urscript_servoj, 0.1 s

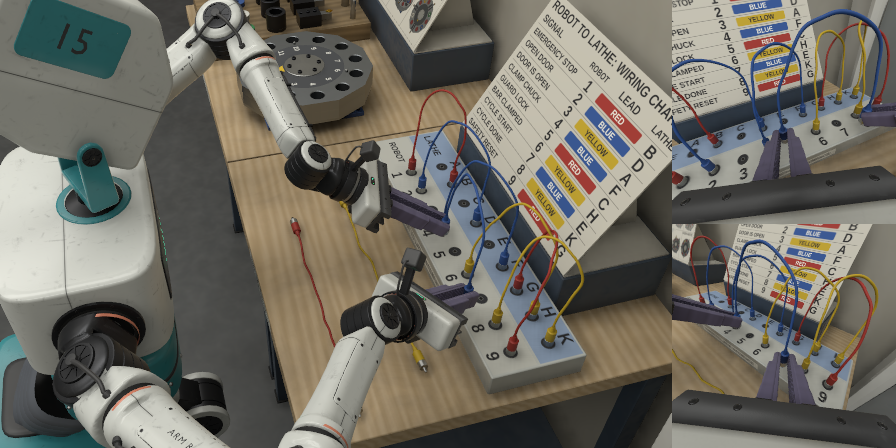R joints 117 61 -116 120 -125 32 53, 582 -160 99, 75 43 -50, 50 -87 1, 14. L joints 118 20 -117 109 -136 56 98, 606 3 97, 83 -23 -51, -27 -96 0, 13. Torso joints 220. Base. Camera 184 -823 973, 20 69 -69, 96 -28 0
servoj([2.0341, 1.0607, -2.0324, 2.0923, -2.1838, 0.5639, 0.9285]) # right
rq_move(228) # right
servoj([2.0662, 0.3564, -2.0431, 1.9051, -2.3755, 0.9739, 1.7057]) # left
rq_move(228) # left
set_torso([0.220])
set_base([0.000, 0.000, 0.0000])

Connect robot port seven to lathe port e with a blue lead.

servoj([1.9962, 1.0073, -2.0157, 2.0376, -2.2211, 0.5481, 0.9732]) # right
rq_move(255) # right
servoj([2.0204, 0.3016, -2.0450, 1.7511, -2.3647, 0.9057, 1.6489]) # left
rq_move(255) # left
